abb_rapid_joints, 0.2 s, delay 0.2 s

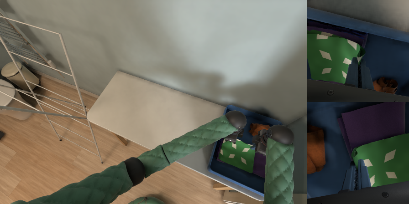R joints 17 24 -11 93 29 -103 -78, 743 -364 71, 0 5 -100, -100 0 0, 4. L joints 30 -10 -40 73 23 -91 -47, 744 -253 70, 1 -25 -97, 100 0 0, 3. Torso joints 931. Base. Camera 368 -44 953, 41 27 -87, 43 -90 -8
T_ROB_R: MoveAbsJ [16.7,23.7,-11.2,92.8,28.8,-103.2,-77.9], vmax, fine, tool0;
T_ROB_R: g_MoveTo 4.0;
T_ROB_L: MoveAbsJ [30.0,-9.5,-40.2,72.5,22.8,-90.8,-46.7], vmax, fine, tool0;
T_ROB_L: g_MoveTo 3.2;
Set_torso [931.4];
Set_base [0.0,0.0,0.0];

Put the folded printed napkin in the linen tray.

T_ROB_R: MoveAbsJ [17.6,23.4,-11.7,91.1,28.8,-103.4,-78.1], vmax, fine, tool0;
T_ROB_R: g_MoveTo 0.0;
T_ROB_L: MoveAbsJ [30.8,-9.9,-39.8,70.6,23.3,-90.9,-47.1], vmax, fine, tool0;
T_ROB_L: g_MoveTo 0.3;
